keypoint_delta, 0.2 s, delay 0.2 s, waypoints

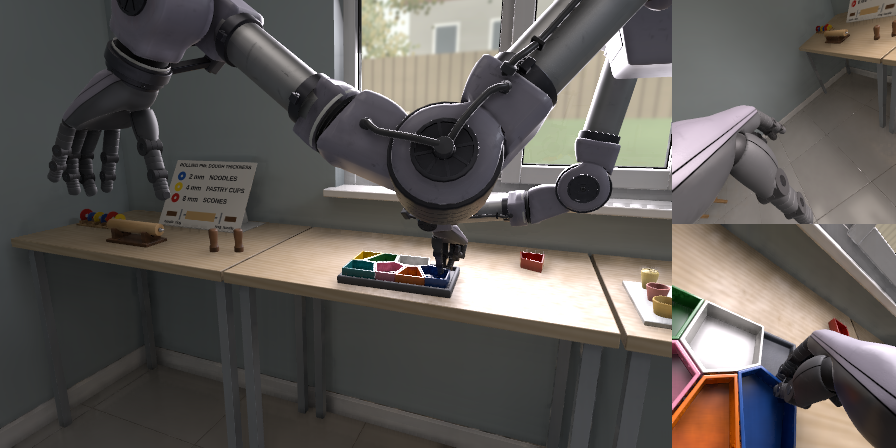R 279 389 1100, -6 99 -10, 65 11 76, 0, tips 15 41 124, 21 55 125, 5 54 125, -12 43 56, -28 40 51. L -256 77 530, 0 100 0, 88 0 -47, 96, tips 15 12 123, 26 -105 124, 5 -106 125, -16 -106 122, -40 -102 103. Base. Camera 429, 0 23 97, 100 1 0

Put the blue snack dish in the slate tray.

R500498500500500500500500500t504528487i499486494m500489494r500499500l500499500 L500499500 B500500500
